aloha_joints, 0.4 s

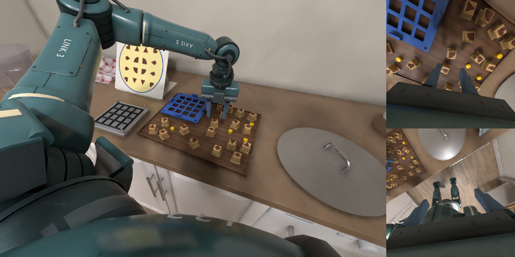R joints 161 28 -115 85 -31 109 -127, 323 -139 1361, 0 0 -100, 0 -100 0, 110. L joints 117 43 -124 97 -73 74 -108, 486 238 1003, 2 1 -100, 44 -90 0, 44. Torso joints 415. Base. Head 37 44. Camera 95 49 1346, 57 43 -70, 60 -80 0
[2.048, 0.755, -2.165, 1.701, -1.274, 1.283, -1.881, 0.40, 2.814, 0.483, -2.016, 1.490, -0.533, 1.901, -2.211, 1.00, 0.415, 0.000, 0.000, 0.000, 0.641, 0.773]

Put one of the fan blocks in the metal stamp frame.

[1.962, 0.729, -2.171, 1.564, -1.262, 1.260, -1.900, 0.32, 2.814, 0.482, -2.016, 1.487, -0.532, 1.903, -2.211, 1.00, 0.415, 0.000, 0.000, 0.000, 0.641, 0.773]
